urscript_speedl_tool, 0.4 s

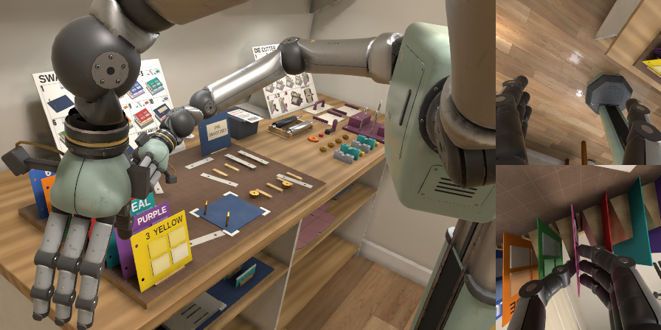R -206 513 869, -40 45 -80, 77 -31 -56, 0, tips 0 -10 145, 23 8 146, 0 8 146, -23 7 146. L -122 341 409, 0 100 0, 16 0 99, 126, tips 0 76 145, 23 -74 147, 0 -74 147, -23 -74 147. Base. Camera 610, 6 43 90, 99 -14 0

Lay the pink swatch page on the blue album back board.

speedl(in_tool([-0.010, 0.001, -0.042, 0.00, 0.00, 0.00]), a=5) # right
rq_move(255) # right
set_thumb([0.000, 0.013, -0.005]) # right
set_index([0.000, -0.007, -0.003]) # right
set_middle([0.000, -0.006, -0.002]) # right
set_ring([0.000, -0.009, -0.002]) # right
speedl(in_tool([0.000, 0.000, 0.000, 0.00, 0.00, 0.00]), a=5) # left
rq_move(0) # left
set_thumb([0.000, 0.000, 0.000]) # left
set_index([0.000, 0.000, 0.000]) # left
set_middle([0.000, 0.000, 0.000]) # left
set_ring([0.000, 0.000, 0.000]) # left
set_base([0.000, 0.000, 0.000])
